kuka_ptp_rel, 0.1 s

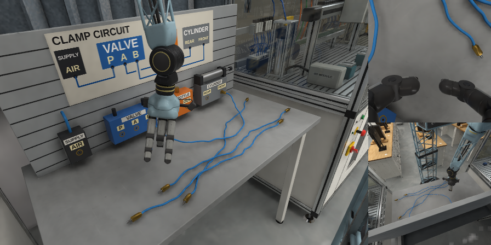R joints 9 77 1 115 -26 -19 -109, 526 -22 113, 11 14 -98, -59 80 5, 26, tips 0 -26 158, 30 125 157, 0 24 160, -30 121 160. Torso joints 938. Base. Camera 60 429 555, 54 -67 -51, -80 -59 -6

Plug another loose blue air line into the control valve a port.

PTP_REL {A1 -1.43, A2 0.52, A3 -0.27, A4 0.53, A5 -1.00, A6 -0.39, A7 -1.33}
GRIP(26.8)
